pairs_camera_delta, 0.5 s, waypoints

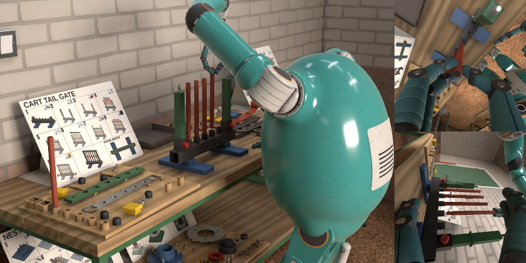R 235 -15 2076, -75 -3 -66, 28 -92 -28, 126, tips 0 -75 146, 12 74 147, -12 74 147. L 59 -219 2028, -6 96 27, 99 8 -7, 1, tips 0 10 144, 12 -12 146, -12 -6 146. Base. Camera 1523, -1 -96 -28

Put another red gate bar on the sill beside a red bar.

R: position x=+0 y=+0 z=+0 thumb thumb_x=+0 thumb_y=+0 thumb_z=+0 index index_x=+0 index_y=+0 index_z=+0 middle middle_x=+0 middle_y=+0 middle_z=+0 | L: position x=+1 y=+4 z=+0 grip=-1 thumb thumb_x=+0 thumb_y=-17 thumb_z=-8 index index_x=+0 index_y=+21 index_z=-11 middle middle_x=+0 middle_y=+6 middle_z=-2 | base forward=+0 left=+0 turn_left=+0.0
